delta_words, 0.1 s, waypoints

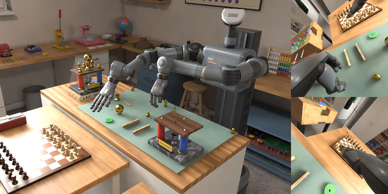R -189 669 1370, 4 100 5, -61 6 -79, 29, tips 59 103 74, 33 143 96, 6 153 101, -22 144 97. L 82 641 1385, 15 96 23, 49 -28 83, 40, tips 17 -18 124, 26 -75 124, 6 -75 124, -13 -40 67. Base. Camera 799, 1 40 91, 100 -2 0

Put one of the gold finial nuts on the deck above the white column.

R left 6 down 6 away 4 tipnear 2 ccw 3 tipleft 1 close 1t500500500i500500500r500500500 L left 11 down 9 away 17 tipnear 2 cw 4 tipleft 2 open 1t500501500i500501500m500500500r500500500 B500500500
